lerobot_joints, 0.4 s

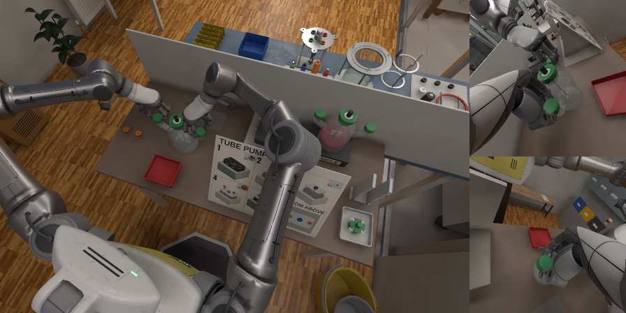R joints 109 28 -112 69 -15 72 77, 563 85 153, -1 0 -100, -75 67 0, 27, tips 15 29 134, 26 72 135, 6 71 135, -11 47 60. L joints 99 87 -93 120 122 -45 -26, 561 262 160, 0 0 -100, -36 93 0, 27, tips 15 -29 134, 26 -73 136, 6 -71 135, -11 -47 60. Torso joints 653. Base. Camera 185 -205 931, 38 16 -91, 35 -94 -2
{"right_j1.pos": 109.3, "right_j2.pos": 28.1, "right_j3.pos": -112.3, "right_j4.pos": 68.7, "right_j5.pos": -14.7, "right_j6.pos": 72.0, "right_j7.pos": 76.5, "right_grip.pos": 26, "right_thumb_x.pos": 15.0, "right_thumb_y.pos": 28.8, "right_thumb_z.pos": 134.0, "right_index_x.pos": 26.2, "right_index_y.pos": 72.4, "right_index_z.pos": 135.4, "right_middle_x.pos": 6.0, "right_middle_y.pos": 70.7, "right_middle_z.pos": 134.9, "right_ring_x.pos": -10.7, "right_ring_y.pos": 47.0, "right_ring_z.pos": 60.1, "left_j1.pos": 99.3, "left_j2.pos": 86.6, "left_j3.pos": -92.9, "left_j4.pos": 120.2, "left_j5.pos": 121.9, "left_j6.pos": -45.4, "left_j7.pos": -26.1, "left_grip.pos": 26, "left_thumb_x.pos": 15.1, "left_thumb_y.pos": -29.3, "left_thumb_z.pos": 133.8, "left_index_x.pos": 26.5, "left_index_y.pos": -73.3, "left_index_z.pos": 135.6, "left_middle_x.pos": 6.2, "left_middle_y.pos": -70.9, "left_middle_z.pos": 135.1, "left_ring_x.pos": -10.8, "left_ring_y.pos": -46.8, "left_ring_z.pos": 60.4, "t1.pos": 652.9, "forward.pos": 0.0, "left.pos": 0.0, "turn_left.pos": 0.0}

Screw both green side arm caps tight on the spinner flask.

{"right_j1.pos": 109.2, "right_j2.pos": 28.1, "right_j3.pos": -112.4, "right_j4.pos": 68.8, "right_j5.pos": -14.8, "right_j6.pos": 71.9, "right_j7.pos": 76.5, "right_grip.pos": 12, "right_thumb_x.pos": 14.0, "right_thumb_y.pos": 52.7, "right_thumb_z.pos": 125.9, "right_index_x.pos": 23.3, "right_index_y.pos": 57.7, "right_index_z.pos": 131.1, "right_middle_x.pos": 6.9, "right_middle_y.pos": 59.6, "right_middle_z.pos": 130.9, "right_ring_x.pos": -10.6, "right_ring_y.pos": 46.4, "right_ring_z.pos": 60.2, "left_j1.pos": 91.8, "left_j2.pos": 74.0, "left_j3.pos": -80.9, "left_j4.pos": 99.9, "left_j5.pos": 141.2, "left_j6.pos": -78.2, "left_j7.pos": -76.9, "left_grip.pos": 11, "left_thumb_x.pos": 18.1, "left_thumb_y.pos": -54.5, "left_thumb_z.pos": 125.6, "left_index_x.pos": 23.4, "left_index_y.pos": -56.5, "left_index_z.pos": 130.7, "left_middle_x.pos": 6.0, "left_middle_y.pos": -59.0, "left_middle_z.pos": 131.0, "left_ring_x.pos": -10.8, "left_ring_y.pos": -46.2, "left_ring_z.pos": 60.5, "t1.pos": 654.4, "forward.pos": 0.0, "left.pos": 0.0, "turn_left.pos": 0.0}
